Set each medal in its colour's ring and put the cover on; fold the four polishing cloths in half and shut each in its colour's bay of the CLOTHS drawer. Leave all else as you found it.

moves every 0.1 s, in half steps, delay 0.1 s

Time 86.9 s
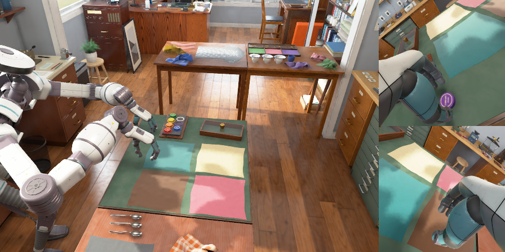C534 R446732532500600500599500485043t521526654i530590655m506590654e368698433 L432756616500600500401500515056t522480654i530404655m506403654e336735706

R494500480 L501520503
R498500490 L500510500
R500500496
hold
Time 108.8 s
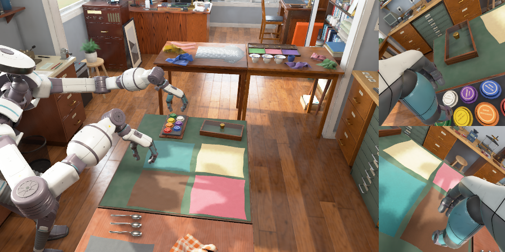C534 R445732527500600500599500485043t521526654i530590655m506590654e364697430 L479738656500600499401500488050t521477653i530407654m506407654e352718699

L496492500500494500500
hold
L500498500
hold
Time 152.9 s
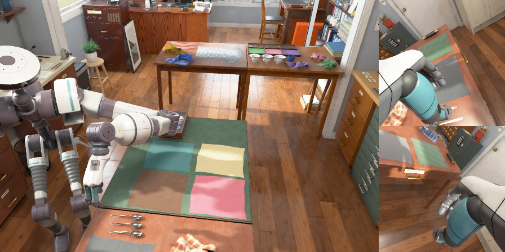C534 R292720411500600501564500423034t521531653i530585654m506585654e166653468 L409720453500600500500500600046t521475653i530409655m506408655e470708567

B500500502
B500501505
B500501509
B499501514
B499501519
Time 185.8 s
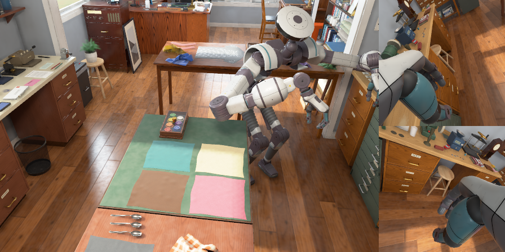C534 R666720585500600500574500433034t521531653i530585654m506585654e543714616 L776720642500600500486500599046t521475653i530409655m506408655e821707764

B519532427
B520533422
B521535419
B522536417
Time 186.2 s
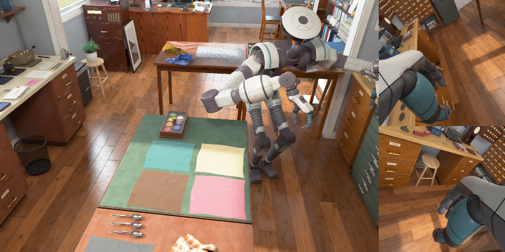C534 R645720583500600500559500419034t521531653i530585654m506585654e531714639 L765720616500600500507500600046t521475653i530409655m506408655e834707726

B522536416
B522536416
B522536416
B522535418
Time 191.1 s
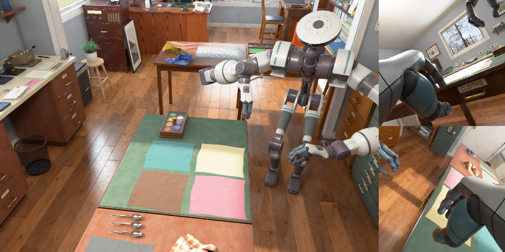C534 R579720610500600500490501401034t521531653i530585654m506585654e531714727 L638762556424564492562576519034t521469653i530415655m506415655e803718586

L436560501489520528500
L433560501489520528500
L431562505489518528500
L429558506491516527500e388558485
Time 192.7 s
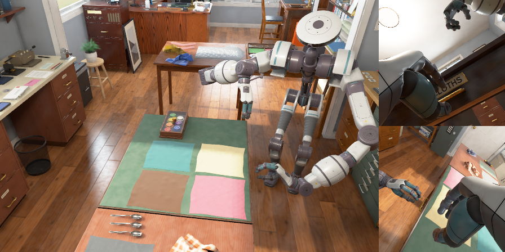C534 R579720609500600500490500401034t521531653i530585654m506585654e531714727 L598787560404526513526596496034t521469653i530415655m506415655e745740578

L491500502
L481500502
L468500501
L463502501
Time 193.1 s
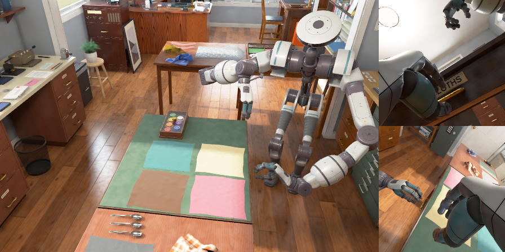C534 R579720609500600500490500401034t521531653i530585654m506585654e531714727 L595787560404526513526596496034t521469653i530415655m506415655e743740578

L460504503
L461504505e462502503
L466502501
L470500500499498498500
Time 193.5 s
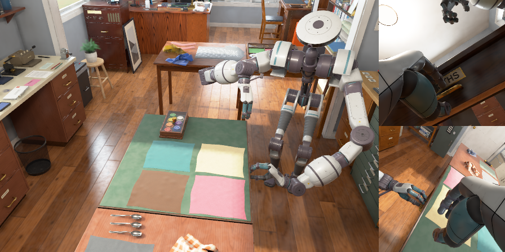C534 R579720609500600500490500401034t521531653i530585654m506585654e531714727 L587788560404526513526596496034t521469653i530415655m506415655e735742579

L481502502
L490502503
L496502501
hold
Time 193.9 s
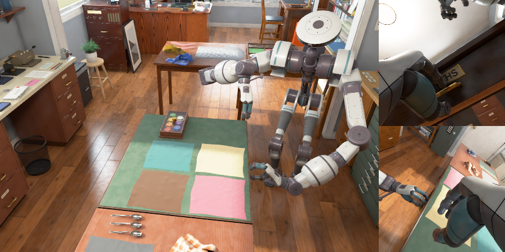C534 R579720609500600500490500401034t521531653i530585654m506585654e531714727 L583788561405527513527596496034t521469653i530415655m506415655e732742579

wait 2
Lt500496500i500504500m500505500
Lt500494500i500505500m500506500
Li500506500m500506500
Lt500495500i500506500m500506500
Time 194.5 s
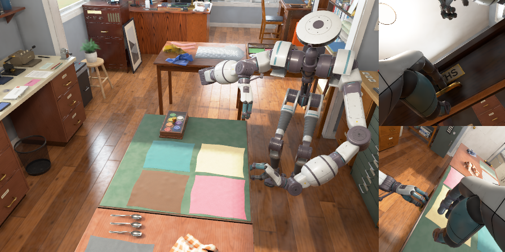C534 R579720609500600500490500401034t521531653i530585654m506585654e531714727 L583788561405527512527596496028t521466653i530418655m506419655e731742579

Lt500496500i500506500m500506500
Lt500496500i500506500m500506500
Lt500495500i500506500m500506499
Lt500495500i500506500m500506500
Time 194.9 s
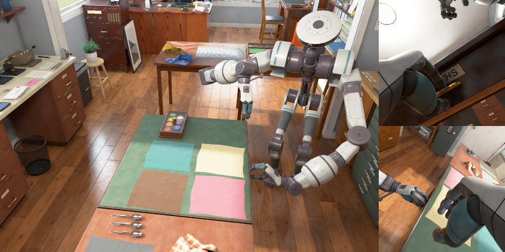C534 R579720609500600500490500401034t521531653i530585654m506585654e531714727 L583788561405527512527596496015t521461653i530425655m506426655e731742579

Lt500495500i500506500m500506500
Lt500495500i500506500m500505500
Lt500495500i500502499m500501499
Lt500495500m500500499
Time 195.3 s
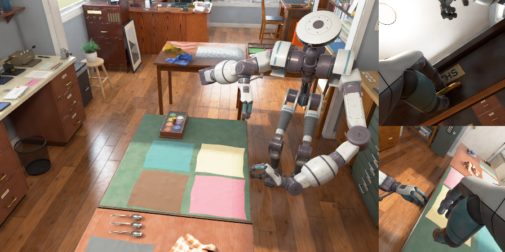C534 R579720610500600500490500401034t521531653i530585654m506585654e531714727 L583788561405527512527596496003t522455653i530431656m506432655e731742579

Lt500495500i500500499
Lt501491497i500509498m500505499
Lt502479491i499519494m501510496
Lt504467483i499527488m501514493
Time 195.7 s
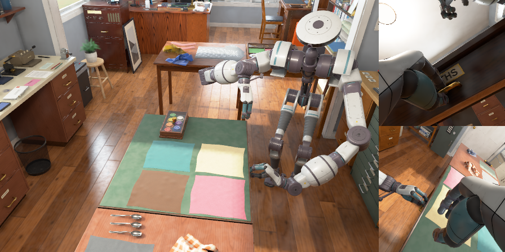C534 R579720609500600500490500401034t521531653i530585654m506585654e531714727 L583788561405527512527596496000t522450654i530431655m506432655e731742579

Lt504467483i498526487
Lt505468484i499525488m501509495
hold
L504496499
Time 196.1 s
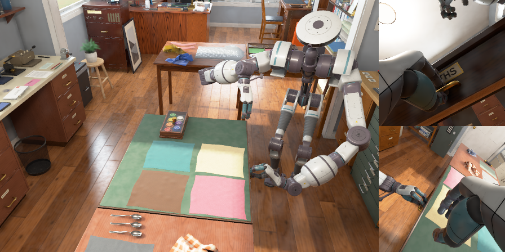C534 R579720609500600500490500401034t521531653i530585654m506585654e531714727 L583789561405527512527596496000t521446651i530436654m506439652e731742580

L509496498
L516496498
L520496497
L523494497
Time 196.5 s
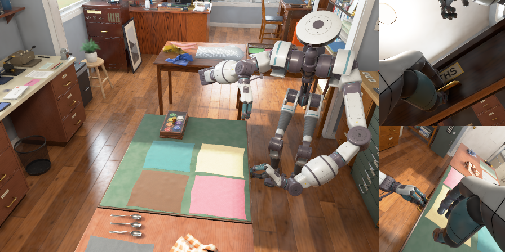C534 R579720609500600500490500401034t521531653i530585654m506585654e531714727 L584789560405527512527596496000t522447652i530435654m507439652e732742579

L525494496
L532494496
L538494494
L532494496
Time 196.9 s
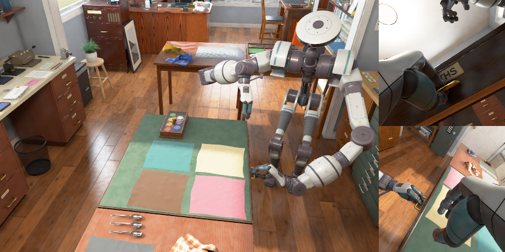C534 R579720609500600500490500401034t521531653i530585654m506585654e531714727 L589789560405527512527596496000t522447652i530436654m507439652e737742579

hold
hold
hold
L509494498
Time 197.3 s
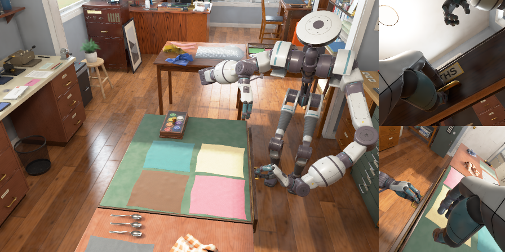C534 R579720609500600500490500401034t521531653i530585654m506585654e531714727 L593789559405527512527596496000t522447652i530436654m507440652e741742578

L520494497
L538496497e530486493
L552496496
L561498494
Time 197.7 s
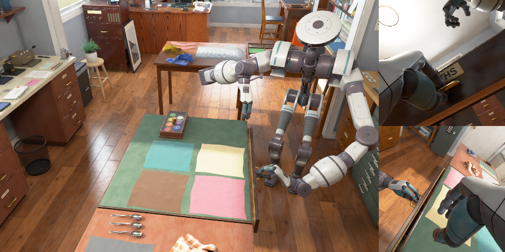C534 R579720609500600500490500401034t521531653i530585654m506585654e531714727 L596789559405527512527596496000t522447652i530436654m507440652e743741578

L567498492
L568498494
L570496492
L568496491e550480497
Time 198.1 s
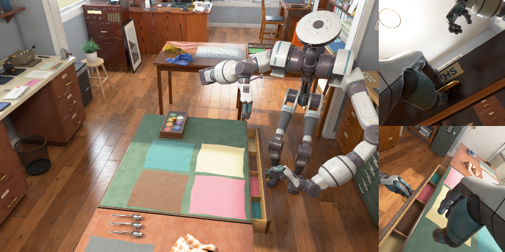C534 R579720609500600500490500401034t521531653i530585654m506585654e531714727 L609789557405527512527596496000t522447652i530436654m507440652e754739578

L570496490e550478497
L570494490e550480500
L570494490e552482503
L570496490e548484504
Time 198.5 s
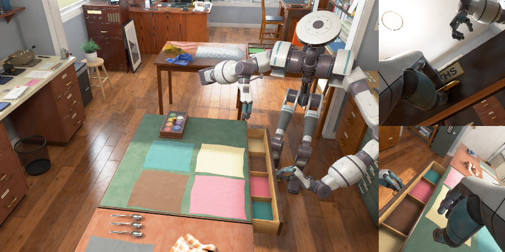C534 R579720609501600500490500401034t521531653i530585654m506585654e531714727 L623789555405527512527596496000t522447652i530436654m507440652e765735577

L569498488e545484503
L566498488
L563496487
L556496491
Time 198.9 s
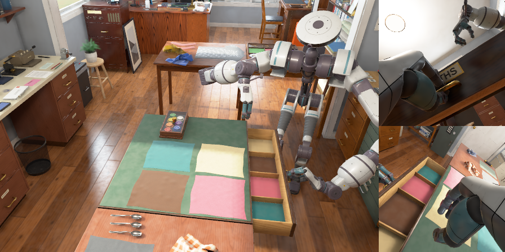C534 R579720609500600500490500401034t521531653i530585654m506585654e531714727 L636789553405527512527596496000t522447652i530436654m507440652e774733579

L550496493
L541496494
L534494495
L525496496
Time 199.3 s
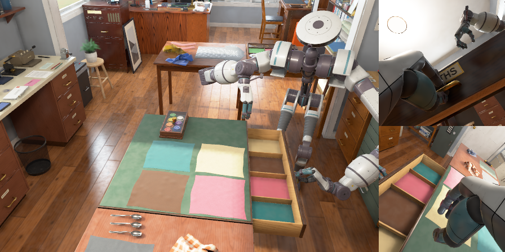C534 R579720609500600500490500401034t521531653i530585654m506585654e531714727 L646789552405527512527596496000t522447652i530436654m507440652e781731580

L519496498
hold
L504496499
hold
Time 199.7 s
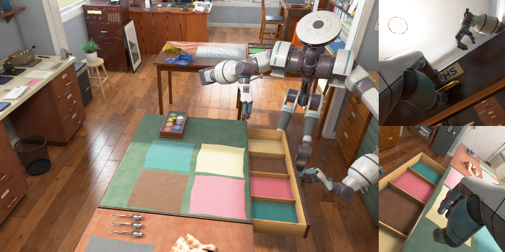C534 R579720609500600500490500401034t521531653i530585654m506585654e531714727 L650789552405527512527596496000t522447652i530436654m507440652e784730581

hold
L509496498e502490496
L515496496
L520496497
L523494497
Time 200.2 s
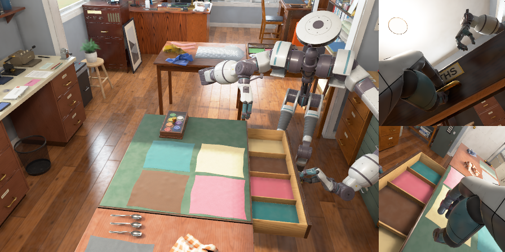C534 R579720609500600500490501401034t521531653i530585654m506585654e531714727 L651789551405527513527596496000t522447652i530436654m507440652e784729580

L523494497
L520494497
L514494499
hold
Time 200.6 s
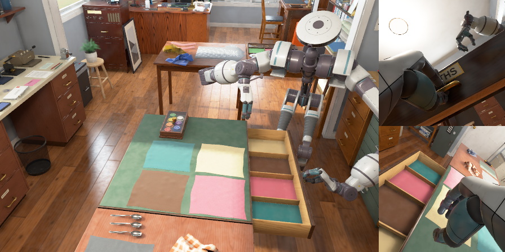C534 R579720609500600500490501401034t521531653i530585654m506585654e531714727 L655789551405527512527596496000t522447652i530436654m507440652e786729581

L504494499
hold
hold
L509494498
L516496498i498523489
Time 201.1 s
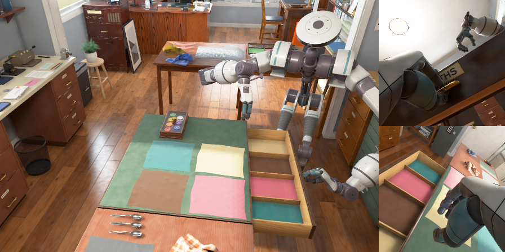C534 R579720609500600500490501401034t521531653i530585654m506585654e531714727 L656789551405527512527596496000t522447652i530436654m507440652e787728581

L520496497
L522496496t505468484
L520496497
L520496497
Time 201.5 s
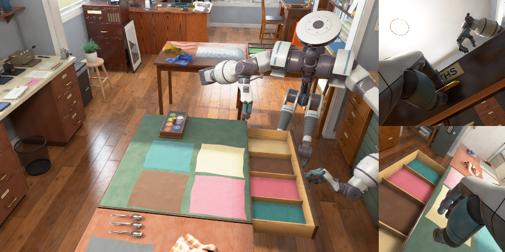C534 R579720609500600500490500401034t521531653i530585654m506585654e531714727 L659789550404527512527596496000t522447652i530436654m507440652e788728582

hold
hold
hold
L509496498
L516496498
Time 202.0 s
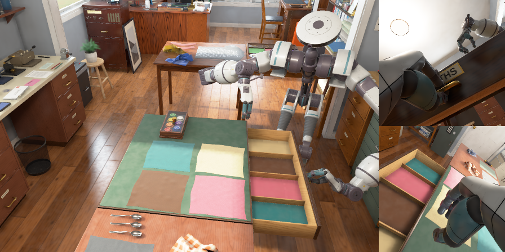C534 R579720609500600500490501401034t521531653i530585654m506585654e531714727 L661789550405527512527596496000t522447652i530436654m507440652e790728582

L522496496
L523496497
L528496494t506467483
L532496493500500500500t504468484i498524488
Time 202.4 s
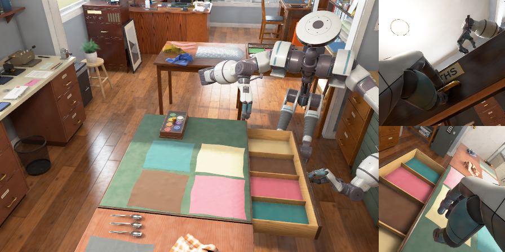C534 R579720609500600500490501401034t521531653i530585654m506585654e531714727 L662789550405527513527596496000t522447652i530436654m507440652e791727583

Lm499508496e513486500
hold
Lt505467484
Li498525488
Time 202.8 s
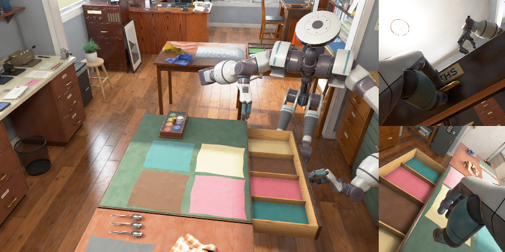C534 R578720610501600500490501401034t521531653i530585654m506585654e531714727 L662789550405527513527596496000t521447652i530436655m506440652e790727582

L530496493
L521496494
L512496496t503474488i498520491m501506496
L512498496t501491497i499507498m501502499
Lt500501500i501500500m500499500
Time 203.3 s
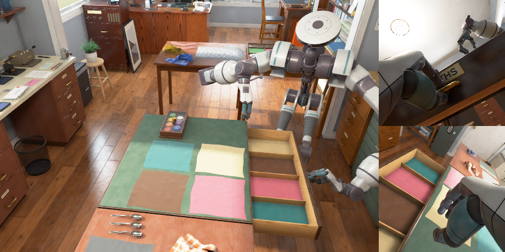C534 R579720609501600500490500401034t521531653i530585654m506585654e531714727 L662789550405527513527596497000t521447652i530435655m505441652e790727582

Li503500500m500499500
L512498496t500500499i501500499
Lt500499499i500500499m500500499
Lt500500499i501498499m500499498
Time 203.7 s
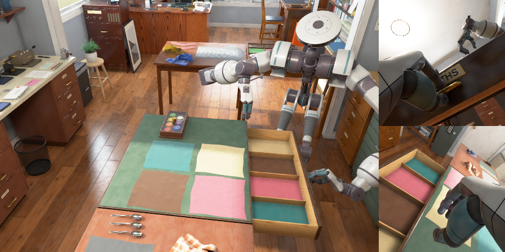C534 R579720609500600500490500401034t521531653i530585654m506585654e531714727 L663788550404527513526596496000t521452653i530433655m505437654e791727582

Lt500505499i500492499m500491499
Lt500510500i500488500m501487500
Lt500515500i499488500m501484500
Lt500514501i499490501m501485501
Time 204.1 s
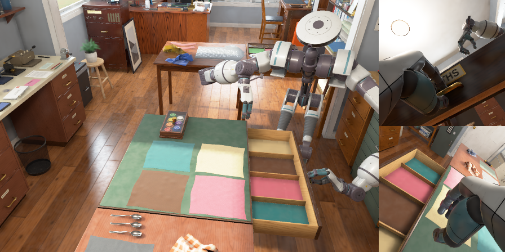C534 R579720609500600500490500401034t521531653i530585654m506585654e531714727 L664788549404527513526596496009t521457652i531426654m505429653e791726582

Li499493500
Lt500503500m500496501
hold
L503502500
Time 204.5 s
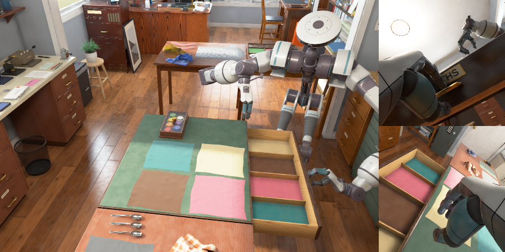C534 R579720609500600500490500401034t521531653i530585654m506585654e531714727 L664788549405527513527596496034t521470653i530416654m506414654e791726582

L509502498
L520500497
L532500496
L542500496
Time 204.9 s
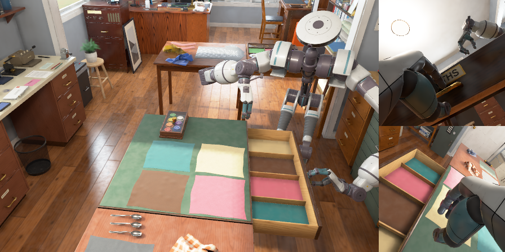C534 R579720609500600500490500401034t521531653i530585654m506585654e531714727 L666788549405527513527596496034t521469653i530415654m505414654e792726583

L545496496
L544492495
L526494495
L509496498
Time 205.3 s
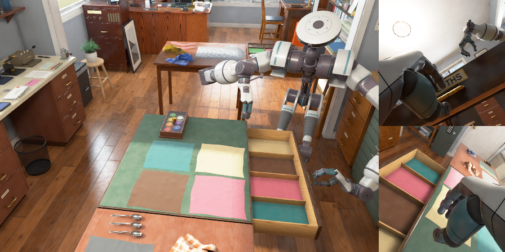C534 R579720609500600500490500401034t521531653i530585654m506585654e531714727 L675788548405527512527596496034t521469653i530415654m505414654e798724585

hold
hold
L502490499500498497500t500503500i500497500m500498500e506484498
L502476499501496494500t500506500i500493500m500494500
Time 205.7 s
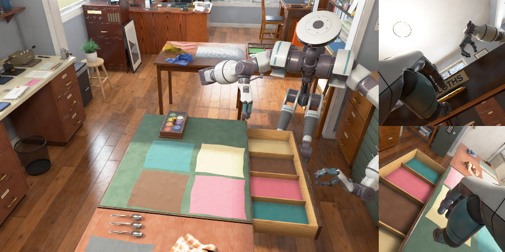C534 R579720609500600500490500401034t521531653i530585654m506585654e531714727 L676787548405527513527596496034t521469653i530415654m505414654e798724585

L503458500498494491500t500508500i500492500m500492500
L504444502499490488500
L507428500499488486500
L508420501501486484500
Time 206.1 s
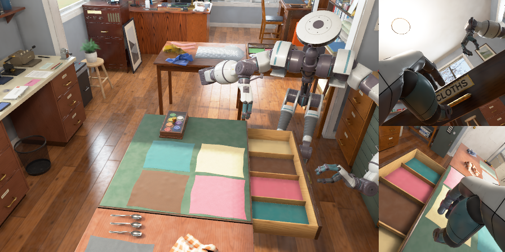C534 R579720609500600500490500401034t521531653i530585654m506585654e531713727 L676780548406533508533595498049t521476653i530407654m505407654e805717587

L507414502501484482500e566432530
L505412504500484480500
L504416502499484478500
L503426498501482479500
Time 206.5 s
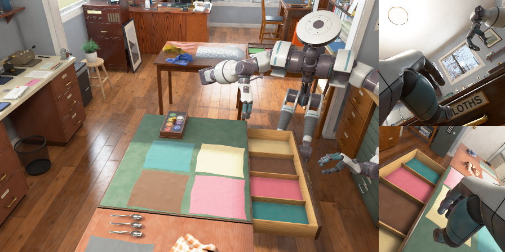C534 R579720609500600500490500401034t521531653i530585654m506585654e531713727 L678763547411545498545589502051t521477653i530407654m505406654e819703593

L501432494506480478500
L498440494510480480500
L496448491511480479500
L494460489513480480500
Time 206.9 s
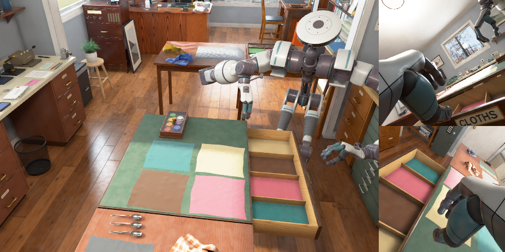C534 R579720609500600500490500401034t521531653i530585654m506585654e531713727 L678749546420559488557581512051t521477653i530407654m505406654e828695600

L493468488513480480500
L493476488513480480500
L494480489511482482500
L498484494509486486500
